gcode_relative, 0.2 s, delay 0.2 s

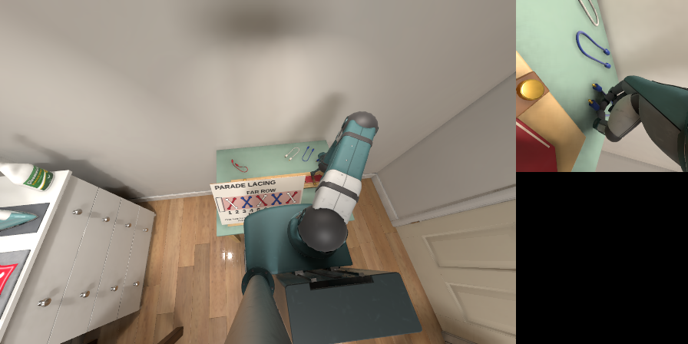R 508 -316 4, 0 -50 -86, 100 0 0, 0, tips 17 39 107, 20 52 108, 7 43 72. Base. Head -6 63. Camera 3 166 965, 45 -4 -89, -10 -100 0

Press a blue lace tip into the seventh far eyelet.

G91 G1 X-0.1 Y-0.5 Z9.3 A0.0 B0.0 C0.0 S0.1
M100 (index) -0.5 1.0 0.1
M100 (middle) 0.0 0.0 -1.6
